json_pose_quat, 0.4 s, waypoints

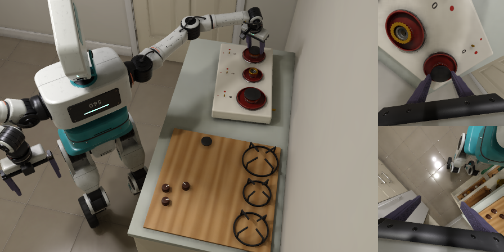R 330 -292 283, 0 0 -100, 0 100 0, 128. L 7 893 119, -11 27 -96, -93 -37 0, 63. Base. Camera 1138 -163 1452, -52 30 -80, 50 87 0
{"right": {"position": [0.330, -0.292, 0.283], "rotation": [0.000, 0.000, 1.000, 0.000], "gripper": 0.128}, "left": {"position": [0.007, 0.893, 0.119], "rotation": [0.082, -0.819, 0.555, 0.123], "gripper": 0.063}, "base": [0.000, 0.000, 0.000]}

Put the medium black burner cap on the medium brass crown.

{"right": {"position": [0.330, -0.291, 0.283]}, "left": {"position": [0.007, 0.892, 0.119], "gripper": 0.076}}
